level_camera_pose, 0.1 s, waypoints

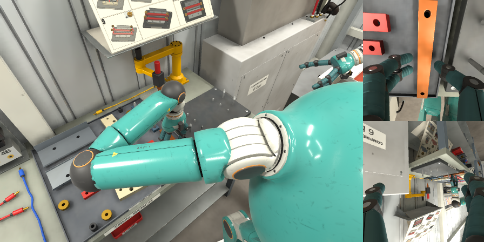R 526 532 728, -83 56 2, -2 0 -100, 126, tips 0 -75 146, 12 74 147, -12 74 147. L -23 648 485, 0 100 0, 78 0 62, 34, tips 0 26 145, 12 -25 147, -12 -25 147. Base. Camera 683, 0 74 67, 100 0 0
R631633432417556502498500400126t500500500i500500500m500500500 L494662371500600500578500562034t500500500i500500500m500500500 B500500500

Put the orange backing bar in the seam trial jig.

L494664371500600500578500562035
